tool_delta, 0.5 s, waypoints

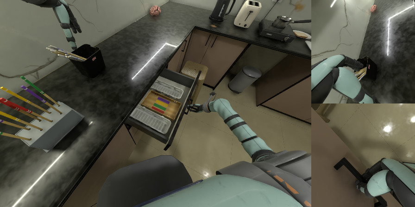R 257 604 372, -86 26 43, 23 97 -12, 0, tips 12 38 102, 18 42 105, 4 36 102. L -233 167 337, 0 100 0, 28 0 -96, 81, tips 13 10 103, 18 -89 104, 3 -90 105. Base. Camera 682, 4 84 54, 100 -5 0

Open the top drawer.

R502526399500500500500t506528482i497473484m500494496 L501500500500500500500 B500500500
